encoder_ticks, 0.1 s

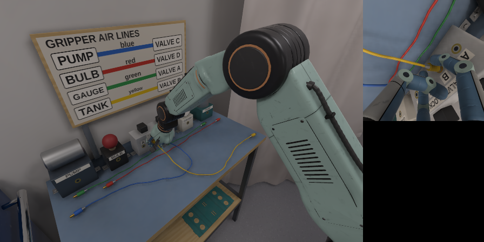R joints 12 26 98 7 20 -5, 586 -128 48, 43 -8 -90, 88 -19 44, 31, tips 0 28 102, 18 10 147, -18 10 147. Torso joints 200. Base. Camera 142 269 564, 51 -66 -55, -80 -60 -3
2187,2340,3162,2125,2279,1987,31,0,28,102,18,10,147,-18,10,147,200,0,0,2048

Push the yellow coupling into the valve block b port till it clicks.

2187,2337,3170,2128,2271,1984,31,0,28,102,19,10,147,-18,10,147,200,0,0,2048
